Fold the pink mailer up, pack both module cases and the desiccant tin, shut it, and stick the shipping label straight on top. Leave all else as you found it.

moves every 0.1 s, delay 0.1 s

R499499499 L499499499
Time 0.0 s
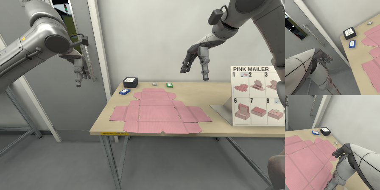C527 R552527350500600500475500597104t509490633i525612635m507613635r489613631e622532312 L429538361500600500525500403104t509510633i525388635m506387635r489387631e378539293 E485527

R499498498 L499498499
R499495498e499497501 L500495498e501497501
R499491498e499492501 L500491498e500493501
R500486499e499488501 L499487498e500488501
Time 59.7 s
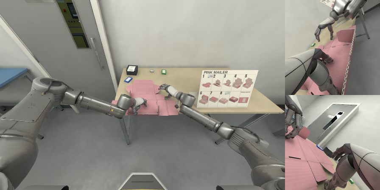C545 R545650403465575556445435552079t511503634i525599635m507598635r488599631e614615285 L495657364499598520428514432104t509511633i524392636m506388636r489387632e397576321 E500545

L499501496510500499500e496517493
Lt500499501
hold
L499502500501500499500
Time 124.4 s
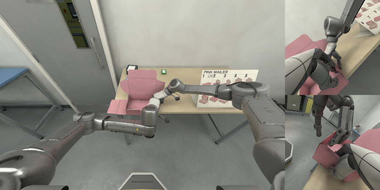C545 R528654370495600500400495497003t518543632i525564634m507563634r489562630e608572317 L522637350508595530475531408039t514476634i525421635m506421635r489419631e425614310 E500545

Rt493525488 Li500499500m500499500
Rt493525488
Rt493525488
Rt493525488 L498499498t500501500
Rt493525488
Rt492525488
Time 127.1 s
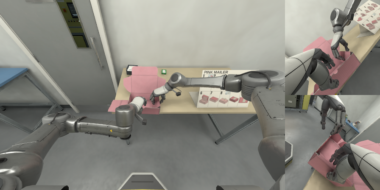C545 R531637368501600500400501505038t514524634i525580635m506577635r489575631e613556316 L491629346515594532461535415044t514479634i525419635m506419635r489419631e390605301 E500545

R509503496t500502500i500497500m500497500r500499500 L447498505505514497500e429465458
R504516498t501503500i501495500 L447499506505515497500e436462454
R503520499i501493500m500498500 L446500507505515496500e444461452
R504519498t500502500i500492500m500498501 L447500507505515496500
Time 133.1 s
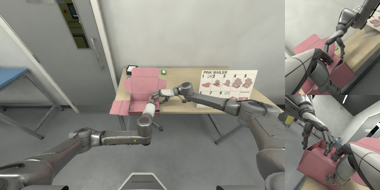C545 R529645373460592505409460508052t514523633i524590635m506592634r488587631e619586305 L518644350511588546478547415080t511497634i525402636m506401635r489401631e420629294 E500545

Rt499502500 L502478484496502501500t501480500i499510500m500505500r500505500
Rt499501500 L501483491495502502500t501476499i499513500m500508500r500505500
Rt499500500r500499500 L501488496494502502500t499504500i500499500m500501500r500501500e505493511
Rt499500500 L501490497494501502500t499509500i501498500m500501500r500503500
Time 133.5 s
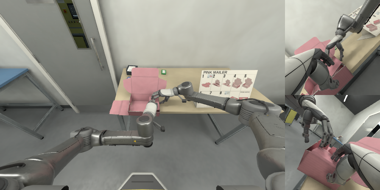C545 R529645373460591504409460508052t514524633i524590635m506593634r488588631e618586305 L518638346511591540475541413054t514479634i524412636m506407635r489406631e422628297 E500545

Rt499500500 L501491498494501501500t499506499i501501499m500504500r500505500
Rt499500500 L501491499495502501500t501496499i500506499m500506500r500506500
Rt499500500 L501491498495502502500t501496500i500505500m500508500r500507500
Rt499500500 L501491498495501502500t501496500i500505500m500505500
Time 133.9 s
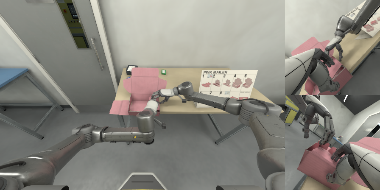C545 R529645373460591504409459508052t514523633i524590635m506593634r488588631e619586305 L519634345509594532472533410053t513484634i525415635m506414635r489414631e424626299 E500545

Rt499500500 L501494499496501501500t501496500i500505500m500505500r500505500
Rt499500500 Li500504500m500505500r500504500
Rt499501500 Lt500497500m500501500
Rt499501500 L498499500t501487498i500507499m500503499
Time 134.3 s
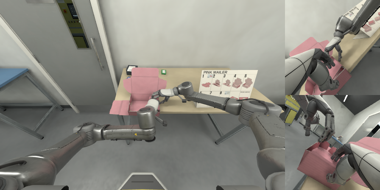C545 R529645373460591504409459508052t514524634i524590635m506593634r488588631e618586305 L520633345509595529471531409044t514479634i525420635m506418635r489418631e425625301 E500545

Rt499500500 Lt500499500i500500501m500501500
Rt499500500 Lt500496500i500503500m500503500
Rt499500500 Lt499506501i500497500m500500501
Rt499500500
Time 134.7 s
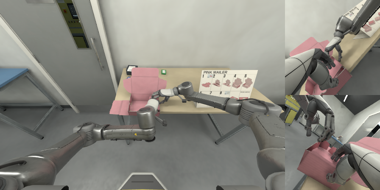C545 R529645373460591504409459508051t514524634i524590635m506593634r488588631e618586305 L519633345509595529471531409040t514477634i525421635m506420635r489418631e425625301 E500545

Rt499500500 Lm500499500
Rt499500500
Rt499500500
Rt499500500
Rt499500500
Rt499500500
Rt499500500
Rt499500500
Rt499501500
Rt499501500
Rt499500500
Rt499492500i500495501m500492501r500498500 Lt500501500i500499500m500499500r500499500
R498513495499499500500i501494501m500491501 L492497499500498496500t499505500i500495500m500496500r500496500
R499510494499500505500i501493501m501489501r501497500 L482494499499496490500t500501500i500499500m500499500r500499500
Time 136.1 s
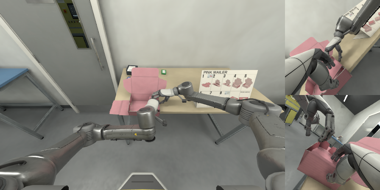C545 R529645373458591504410458508057t513518634i524590635m506592635r488587631e619587304 L519633345510595529472531409047t513481634i525418635m506418635r489417631e424626300 E500545

R499509494499500504500i501493500m501488500 L476492499498495487500t499503500i500497500m500497500r500497500e474507484
Ri501493500m501488500 L475491498498495486500t500501500i500499500m500499500r500499500e473507482
Ri501493500m501488499 L476491497498494487500t499504500i500495500m500496500r500496500e475507481
Ri501493500m501487499 L475492497498494487500t500501500i500499500m500499500r500499500e476507478
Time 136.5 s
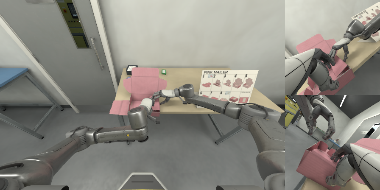C545 R529645372452588505413452508056t513516634i525587636m506589636r489585631e619590302 L510629344526592528485532407052t513483634i525415635m506415635r489414631e414629292 E500545

Rm501487499 L476493498498494487500t499504500i500497500m500497500r500497500e476507477
Rm501487499r500501500 L477493498498495486500t500501500i500499500m500499500r500499500e477507476
Rm501487498 L478494500499495487500t499504500i500496500m500496500r500496500e479506476
Rm501486498 L479496501499495488500t500501500i500499500m500499500r500499500e481505476
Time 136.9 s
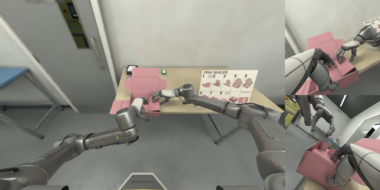C545 R529645372453588505412452508055t513516634i525586636m506588636r489586631e619590302 L501626343541587528498531405058t513486634i525412635m506412635r489411631e405632282 E500545

R500508496499499498500i500494499 L480499502498494488500t499504500i500497500m500496500r500496500e483505476
L481501503498495488500t500501500i500499500m500499500r500499500
Rm501486497 L482502505499495489500t499504500i500496500m500496500r500496500
L483503506499495489500t500501500i500499500m500499500r500499500
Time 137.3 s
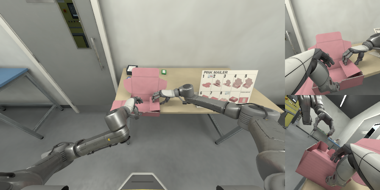C545 R529645372452588504413452508053t513516634i525584635m507586636r489586631e619591302 L494626345553580529510528405064t512489634i525409635m506409635r489408631e399634273 E500545

Rm500487497 L484504507499495489500t499504500i500496500m500496500r500496500
Ri499497500m500487498 L485505507499495489500t500501500i500499500m500499500r500499500
L485505508499496490500t499504500i500496500m500496500r500496500
Ri499498500 L485506508499496490500t500501500i500499500m500499500r500499500
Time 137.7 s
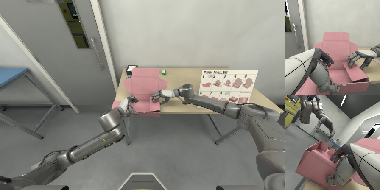C545 R529645372452588504413452508052t513516634i525583635m507585635r489586631e619591302 L489627348562573531519524405069t512492634i525406635m506406635r489406631e395635264 E500545

L485506508499495490500t499504500i500496500m500496500r500496500e494503483
Ri500499501 L485506507499495490500t500501500i500499500m500499500r500499500e496504483
L486506508499495490500t499504500i500496500m500496500r500496500
L487508509498496489500t500502500i500499500m500499500r500499500
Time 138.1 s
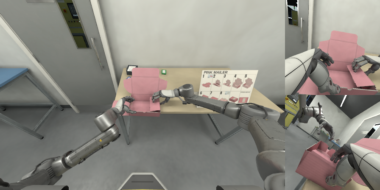C545 R529645372452588504413452508052t513516634i524584636m507586635r489586631e619590302 L483629352569564533528519406075t511495634i525403635m507403635r489402631e393637256 E500545

Ri500499500 L491515513499496490500t499504500i500496500m500496500r500496500
L496523517499496493500t499507500i500493500m500493500r500493500
Ri501500499 L500520513499498496500t499509499i500490500m500490500r500490500
L501509506500499498500t498510499m500489500r500491500
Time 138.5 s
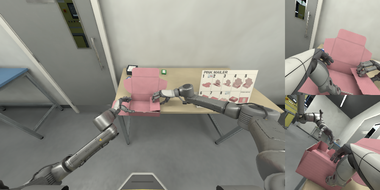C545 R529645372452588504412452508053t513516634i525584636m507586635r489586631e619590302 L480636358575556536534513407089t510502634i525396635m507396635r489396632e397640252 E500545

Lt499510497i500491498m500490498r500490498
Rm500487497 Lt499511496i500490496m500490496r500490496
Ri500500501 Lt499511494i500488494m500490494r500490495
Lt499511495i500489493m500489494r500489493
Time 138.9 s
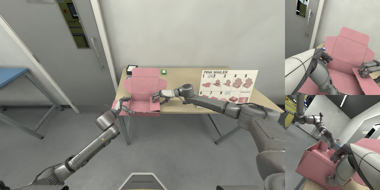C545 R529645372452588504412452508053t513516634i525585635m507586635r489586631e619591302 L480637358575555536535513407104t508517630i525382631m507381631r489381628e398640252 E500545

Ri499500501 L502499499t499511495i500489492m500489493r500489493
Ri499500500 L503499500t499511494i500489492m500489492r500490492
Rm500487498 Lt499508494i500492494r500493494
hold
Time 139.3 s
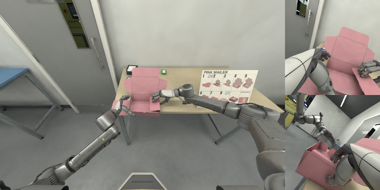C545 R529645372452588504412452508053t513516634i525585636m506586635r489586631e619590302 L481637359575555536535513407104t507524626i525369622m507369623r489369619e398640252 E500545

hold
hold
hold
L504507503
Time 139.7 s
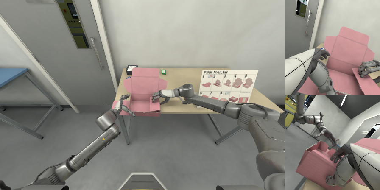C545 R529645372452588504412452508053t513516634i525585636m506586635r489586631e619590302 L481637359575555536535513407104t506532621i525367621m507367621r489367617e398640252 E500545

L508514508
L515514511
Ri501500499 L520508513e518504515
L523504515
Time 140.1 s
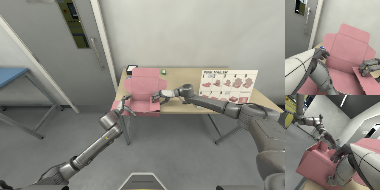C545 R529645372452588504412452508053t513516634i525585636m506586635r489586631e619590302 L485641362576555536535513407104t506532620i525367620m507367621r489366617e404642255 E500545

L520502516
L513504511
R500505498t500502500 L505506504i500502501m499502501r500501501
R499496497500500503500i499500501m500497500 L499506498i500505504m499505504r500504504
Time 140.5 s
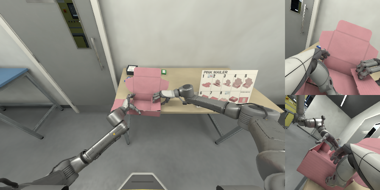C545 R529647372453588504412453508050t513514634i525585635m507576634r489586631e619590302 L491643367575555536535513407104t506533620i525367621m508367621r488366617e409643259 E500545

R499489496501500506500t500503501m500500501 L496506495t500493504i500503501m499502500r500506505
R499490497501500505500t501504500m500504501 L496507495t500493504m498502500
Rt501505500m500507501 L496509496t499494505i500501500m497502500r500505504
Rt501505500m500508501 L498512500t499497503
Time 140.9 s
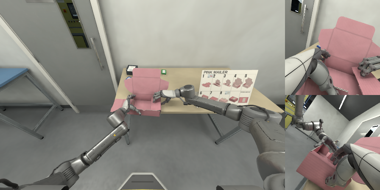C545 R529644371449586505415448508051t513514634i525585636m507577635r489586631e620592300 L491645366575555537535514407104t507527623i525371622m510369622r488368620e409644257 E500545

Rt501505500m500506501 L499513502t499498502
Rt501505500m500504500 L499511502t499499501
Lt499499500m493500501
Rt501505500 Lt499499500
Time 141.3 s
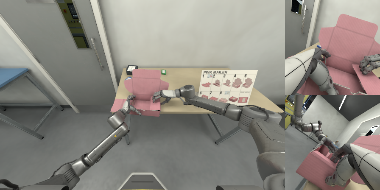C545 R529644371448586505415448508054t513515634i525585636m507585635r489586631e620592301 L490647367574555538535517408104t507524627i526372623m514370622r487369621e411645256 E500545

Lt499500500r501505502
Lt499498501i498502502m492502503r501506503
R498500500t501505499 Lt499497502
R497503498499502495500 Lt499497501r502506503
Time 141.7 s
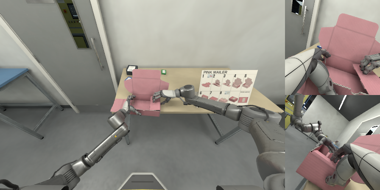C545 R529644371449586505415448508053t513516634i525585636m507586635r489586631e620592301 L490647367574555538535517408104t507523628i526373625m514371623r487370622e411645256 E500545

R496506496498504490500t501503500i500498500m500498500r499498500 Lt499499500
R496508495498504487500t500501500i500499500m500499500r499495500 Lt499499500
R497507495499503487500t500508499i500496499m500498499r500494500 L499506500t499499500m492502501r502506503
R499505498500502491500t500508499 Lt499498500i498501500
